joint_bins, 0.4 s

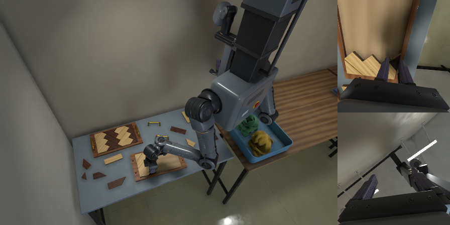R joints -35 7 0 138 -2 66 -1, 267 -230 557, 17 13 98, -8 99 -12, 94. L joints -25 -6 27 117 70 -97 -32, 167 435 58, 0 0 -100, -91 42 0, 26. Torso joints 512. Camera -336 798 1305, 48 -46 -75, -66 -75 4

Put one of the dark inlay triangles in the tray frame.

128 128 128 128 128 128 128 255 132 119 133 125 129 135 118 64 128
